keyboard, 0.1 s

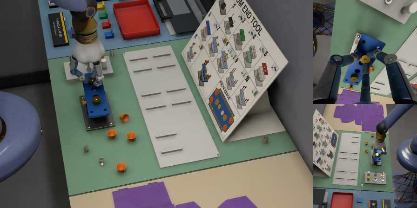R -192 999 1159, 0 100 0, 99 0 11, 17, tips 0 -15 145, 16 4 146, -14 12 146. Base. Camera 1092, 0 69 73, 100 0 0

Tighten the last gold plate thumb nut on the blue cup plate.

> e3 x15
